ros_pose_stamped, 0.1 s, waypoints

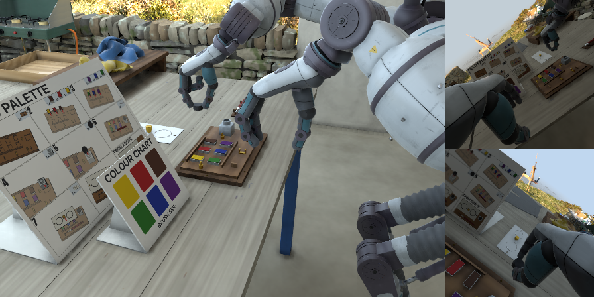R 708 115 106, 1 0 -100, 100 9 1, 12, tips 22 35 152, 23 80 154, 9 56 79. L 421 443 192, -1 0 -100, -100 9 1, 59, tips 21 -18 153, 30 -98 155, 6 -98 155. Base. Camera 315 1128 540, 26 -84 -48, -95 -30 -1
right_pose: {position: {x: 0.7077, y: 0.1146, z: 0.1057}, orientation: {x: 0.675, y: 0.738, z: 0.003, w: 0.002}}
right_gripper: {position: 0.0124}
right_thumb: {thumb_x: 0.0218, thumb_y: 0.0354, thumb_z: 0.1525}
right_index: {index_x: 0.0233, index_y: 0.0801, index_z: 0.1543}
right_middle: {middle_x: 0.0090, middle_y: 0.0563, middle_z: 0.0787}
left_pose: {position: {x: 0.4213, y: 0.4429, z: 0.1924}, orientation: {x: 0.675, y: -0.738, z: -0.002, w: 0.003}}
left_gripper: {position: 0.0594}
left_thumb: {thumb_x: 0.0214, thumb_y: -0.0182, thumb_z: 0.1534}
left_index: {index_x: 0.0298, index_y: -0.0978, index_z: 0.1547}
left_middle: {middle_x: 0.0056, middle_y: -0.0982, middle_z: 0.1548}
base: {forward: 0.0000, left: 0.0000, turn_left: 0.000}

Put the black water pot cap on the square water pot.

right_pose: {position: {x: 0.6670, y: 0.1134, z: 0.1097}, orientation: {x: 0.675, y: 0.738, z: -0.002, w: 0.000}}
right_gripper: {position: 0.0000}
right_thumb: {thumb_x: 0.0227, thumb_y: 0.0431, thumb_z: 0.1506}
right_index: {index_x: 0.0242, index_y: 0.0729, index_z: 0.1527}
right_middle: {middle_x: 0.0090, middle_y: 0.0564, middle_z: 0.0788}
left_pose: {position: {x: 0.4209, y: 0.4426, z: 0.1919}, orientation: {x: 0.674, y: -0.739, z: -0.003, w: -0.002}}
left_gripper: {position: 0.0595}
left_thumb: {thumb_x: 0.0209, thumb_y: -0.0185, thumb_z: 0.1533}
left_index: {index_x: 0.0298, index_y: -0.0980, index_z: 0.1548}
left_middle: {middle_x: 0.0056, middle_y: -0.0983, middle_z: 0.1548}
base: {forward: -0.0009, left: 0.0000, turn_left: 0.000}
